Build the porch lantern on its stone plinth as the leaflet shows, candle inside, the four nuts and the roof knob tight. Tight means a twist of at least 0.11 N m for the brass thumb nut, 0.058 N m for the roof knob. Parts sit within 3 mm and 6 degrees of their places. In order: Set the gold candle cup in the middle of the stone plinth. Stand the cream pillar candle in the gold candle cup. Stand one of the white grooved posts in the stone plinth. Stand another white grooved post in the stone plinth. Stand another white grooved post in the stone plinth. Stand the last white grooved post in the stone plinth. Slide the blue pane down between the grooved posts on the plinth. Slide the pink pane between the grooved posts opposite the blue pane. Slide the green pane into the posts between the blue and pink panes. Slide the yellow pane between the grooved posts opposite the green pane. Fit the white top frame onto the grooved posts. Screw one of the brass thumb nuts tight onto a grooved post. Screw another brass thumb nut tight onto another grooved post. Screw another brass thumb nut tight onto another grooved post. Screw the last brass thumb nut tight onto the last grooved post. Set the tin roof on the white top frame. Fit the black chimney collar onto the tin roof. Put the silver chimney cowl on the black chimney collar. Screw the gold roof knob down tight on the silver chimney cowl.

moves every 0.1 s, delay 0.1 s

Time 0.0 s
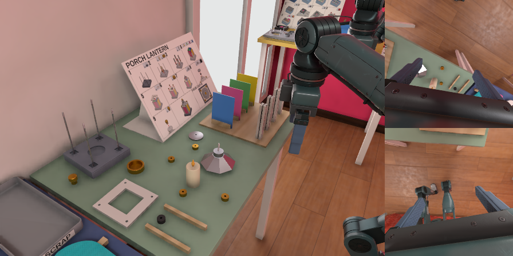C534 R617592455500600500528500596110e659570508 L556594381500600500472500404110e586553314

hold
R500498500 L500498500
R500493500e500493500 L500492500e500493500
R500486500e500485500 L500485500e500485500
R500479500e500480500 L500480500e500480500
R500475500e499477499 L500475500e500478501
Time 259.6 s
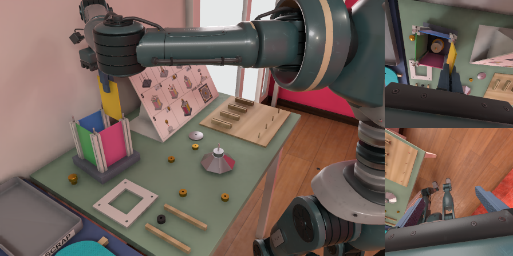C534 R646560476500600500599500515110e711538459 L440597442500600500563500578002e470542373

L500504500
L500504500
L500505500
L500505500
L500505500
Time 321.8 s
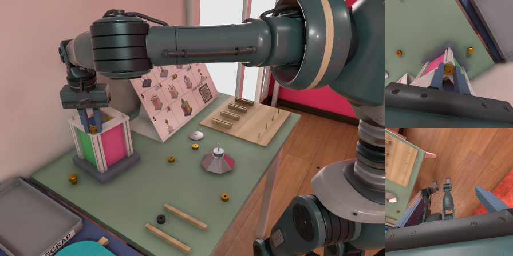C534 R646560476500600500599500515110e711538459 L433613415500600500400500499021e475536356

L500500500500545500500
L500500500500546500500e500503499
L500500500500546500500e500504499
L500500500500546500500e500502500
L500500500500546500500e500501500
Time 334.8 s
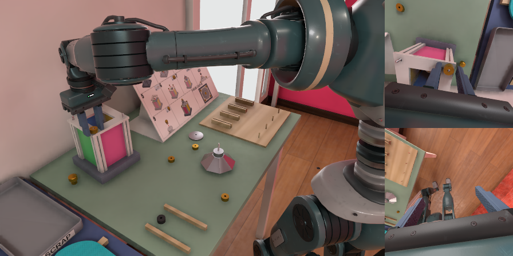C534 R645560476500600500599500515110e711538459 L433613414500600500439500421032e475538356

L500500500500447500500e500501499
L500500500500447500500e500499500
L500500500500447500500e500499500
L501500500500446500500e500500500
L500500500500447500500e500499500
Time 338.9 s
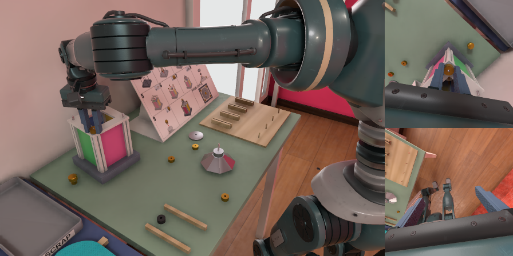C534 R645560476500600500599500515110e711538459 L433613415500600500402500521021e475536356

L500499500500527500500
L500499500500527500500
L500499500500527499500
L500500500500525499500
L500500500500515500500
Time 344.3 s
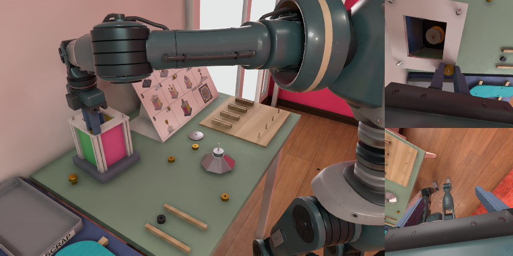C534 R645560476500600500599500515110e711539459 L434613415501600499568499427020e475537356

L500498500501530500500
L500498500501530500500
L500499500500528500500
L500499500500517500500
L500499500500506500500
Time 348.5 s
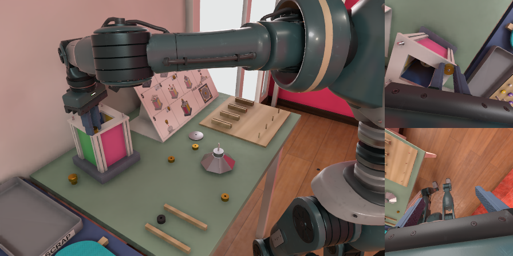C534 R646560476500600500599500515110e711539459 L433613414501600500464500407020e475539355

L500500500500513500500
L500500500500514500500
L500500500500514500500
L500500500500513500500
L500500500500513500500
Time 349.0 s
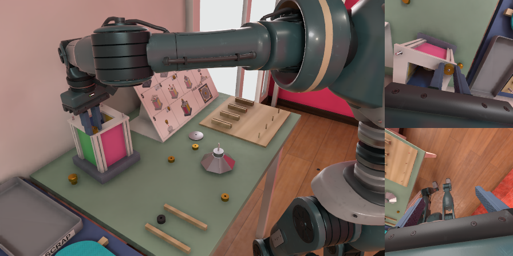C534 R646560476500600500599500515110e711539459 L433613414501600500444500417021e475538355

L500500500500512500500
L500500500500507500500
hold
hold
L500500500500500500515
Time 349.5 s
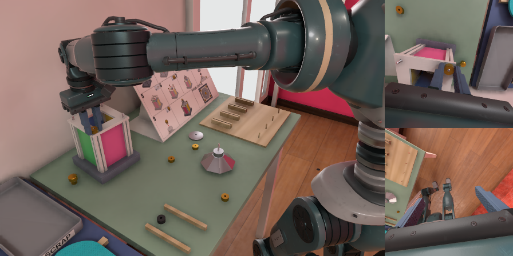C534 R646560476500600500599500515110e711539459 L433613414500600500432500427021e475538356

hold
hold
hold
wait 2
L500497500500499500500
L500494500500497500500
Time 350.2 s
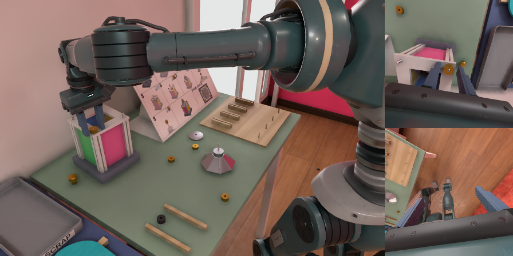C534 R646560476500600500599500515110e711539459 L433613414500600500432500427036e475538356

L501491499500495500500
L501489499500494500500
L501492500500492500500
L502496501500491500500
L505498502500490500500
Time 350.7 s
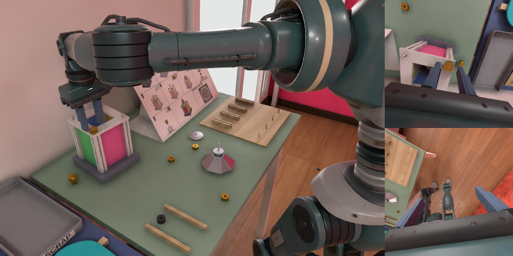C534 R646560476500600500599500515110e711539459 L434609414500600500440500420036e475538354

L508498503500488500500
L510498504500486500500e501502497
L511499504500485500500
L513499504500485500500
L515499504500484500500
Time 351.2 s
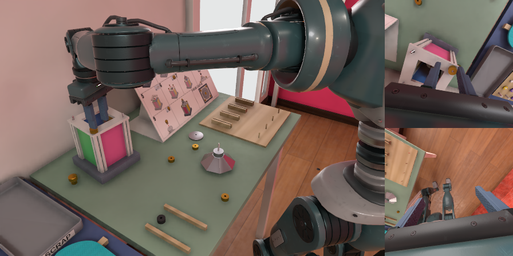C534 R645560476500600500599500515110e711539459 L438608416500600500461500408036e476538353

L516499505500483500500
L517499506500482500500
L518499506500482500500
L518500506500482500500
L518500506500482499500
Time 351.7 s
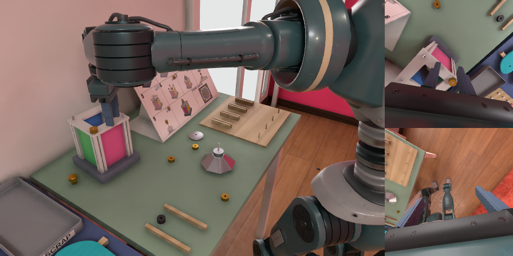C534 R646560476500600500599500515110e711539459 L447607419500600500493500400036e477536352

L518499506500482499500e500503499
L517499506500482500500
L517500506500482500500
L516500506500483500500
L514501506500483500500
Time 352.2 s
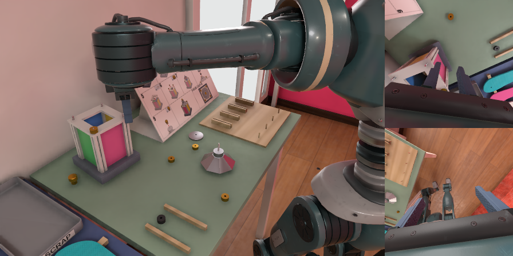C534 R645560476500600500599500515110e711538459 L457607422500600500528500404036e477537351

L513502505500483500500
L513504505500484500500
L513506505500484500500
L513508505500483499500
L514510506500483499500
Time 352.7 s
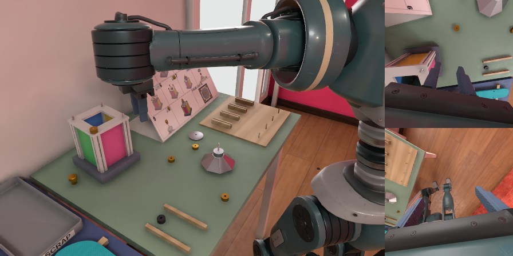C534 R646560476500600500599500515110e711538459 L465609425500600500557500417036e476537353

L514511506500484500500
L513512505500484500500
L512513505500484500500
L512515505500484500500
L512516505500484500500e497506507
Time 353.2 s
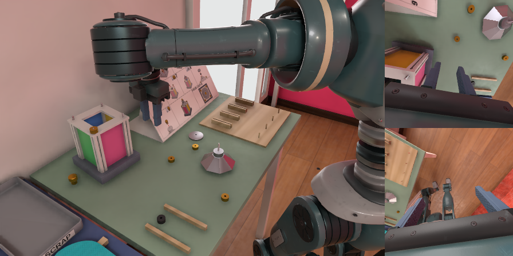C534 R646560476500600500599500515110e711538459 L472615428501600499580499439036e474537357

L511516504500484500500
L510517505500484500500
L509517505500484500500
L507517504500485500504
L506519504500485500500
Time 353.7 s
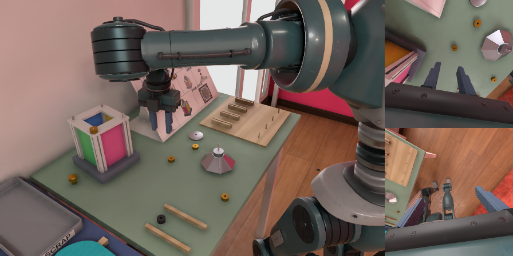C534 R646560476500600500599500515110e711539459 L478624431501600499594499467036e472540362

L506521504500485500500
L506523503500485500500
L506525503500485500500
L505526503500485500500
L504527503501486501500
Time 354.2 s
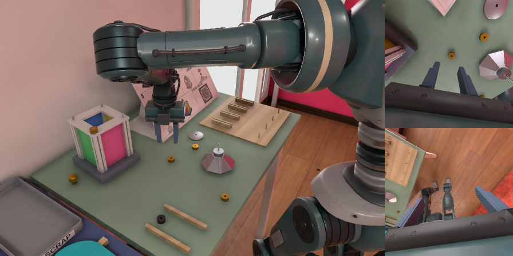C534 R646560476500600500599500515110e711539459 L482637433501600499600499496040e471543370

L503521501501489501500
L502514501500493500500
L501507500500497500500
L500502500500499500500
hold
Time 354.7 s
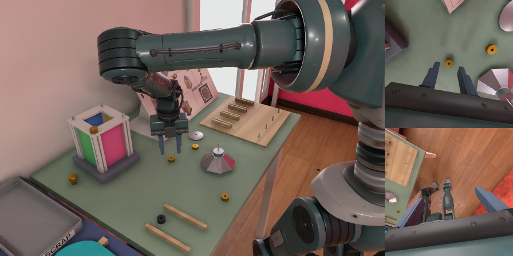C534 R645560476500600500599500515110e711539459 L483647434500600500599500513040e470546375

hold
hold
L500501500
L500503501500500500503
L500505501
L501506500500500500495
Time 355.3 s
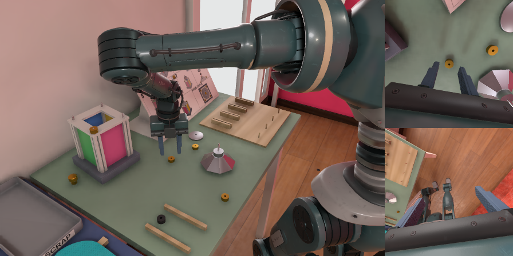C534 R646560476500600500599500515110e711539459 L483648434500600500599500514043e470547376

L501506500
L500506500
L500507500
L501507500
L501507500
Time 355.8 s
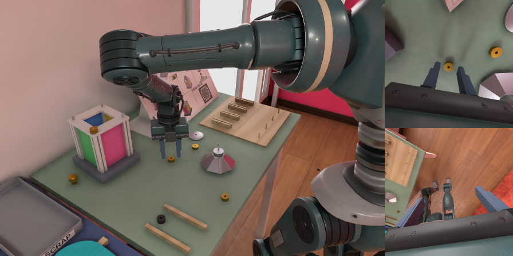C534 R646560476500600500599500515110e711539459 L483651434500600500599500514037e470548378

L500506499500500500497
L500506499
L500506500
L500505500e500499505
L500503500
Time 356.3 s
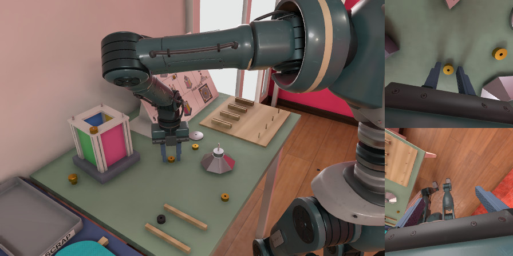C534 R645560476500600500599500515110e711539459 L484655434500600500599500514034e470549380

hold
hold
hold
L500500500500500500477
hold
hold
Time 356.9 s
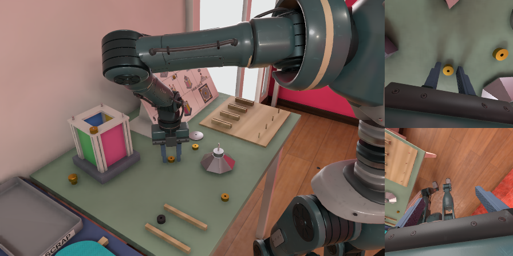C534 R646560476500600500599500515110e711538459 L484655434500600500599500514031e470549381

hold
hold
hold
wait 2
L500497500500499500500
L500493500500498500500
